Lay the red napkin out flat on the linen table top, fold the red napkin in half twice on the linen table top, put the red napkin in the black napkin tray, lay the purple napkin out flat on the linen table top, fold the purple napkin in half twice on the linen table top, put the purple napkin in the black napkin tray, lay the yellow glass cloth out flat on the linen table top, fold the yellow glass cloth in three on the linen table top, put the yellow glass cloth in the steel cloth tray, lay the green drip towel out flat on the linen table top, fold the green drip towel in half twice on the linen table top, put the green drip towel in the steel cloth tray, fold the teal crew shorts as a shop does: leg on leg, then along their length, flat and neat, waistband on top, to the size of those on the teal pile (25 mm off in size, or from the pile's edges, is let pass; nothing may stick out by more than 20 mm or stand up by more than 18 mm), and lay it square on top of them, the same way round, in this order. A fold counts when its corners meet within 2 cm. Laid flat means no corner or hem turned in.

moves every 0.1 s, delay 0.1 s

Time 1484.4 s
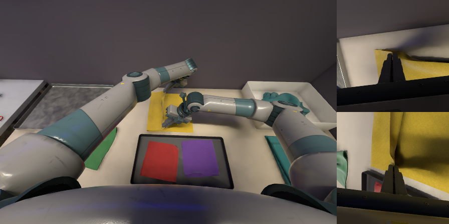C556 R492660335447585502585553497003e610601316 L492660405447584513585553504003e469584337

R502506499500500502500 L500505498503500502500
hold
hold
hold
R499499498500500499515 L499499498500500499514
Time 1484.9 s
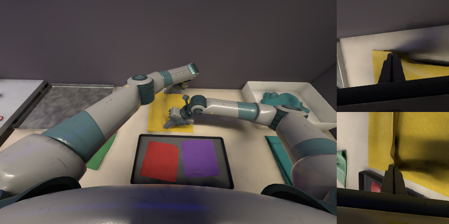C556 R494663335444583502583556497003e613603313 L492663405444581516583556507003e472586335

R499497498500500497513 L499498499499501497513
R499496499500500494508 L498497499498501494513e486495506
R502496499500500488500 L501496499498502488500
R506497499499500483510 L506496498498503483500
R512498499499500479500 L512497497499503479500
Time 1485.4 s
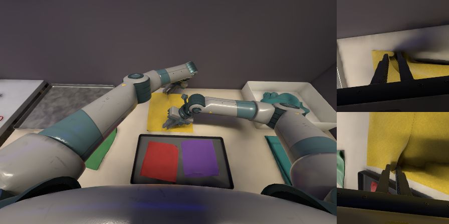C556 R494662335449586502586551497016e610602315 L492662405449585516586551505024e466585337

R517499499499500477500 L516498497499503478500
R521500498499500476500 L520499497499503477500
R522498498499500477500 L522498497499504478503
R520494498500500479500 L520494498499503480500
R517489498500500482500 L516488499499503483500
